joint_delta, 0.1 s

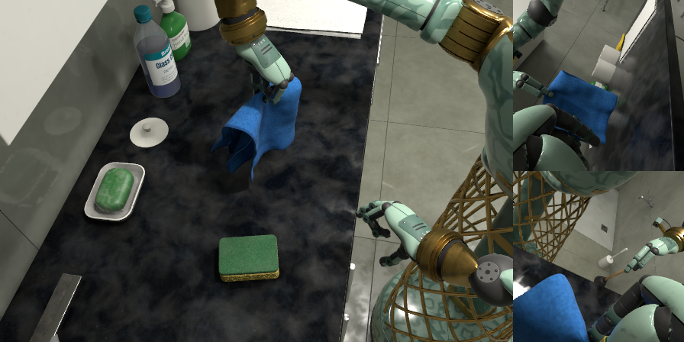R joints 118 56 85 67 -57 -109 -87, 385 -295 195, 12 -20 -97, -28 93 -23, 2, tips 14 24 105, 15 39 104, 5 38 53. L joints 117 29 51 115 -143 7 43, 360 -51 95, 26 -40 -88, 13 92 -37, 43, tips 13 -1 104, 13 -77 105, 6 -37 62. Torso joints 705. Camera 641 166 724, -26 -53 -81, -85 53 -7

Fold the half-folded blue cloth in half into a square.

R533445417416511470340498t499511498i501491496m500500500 L511471475453542545469499t500500500i501499500m500500500
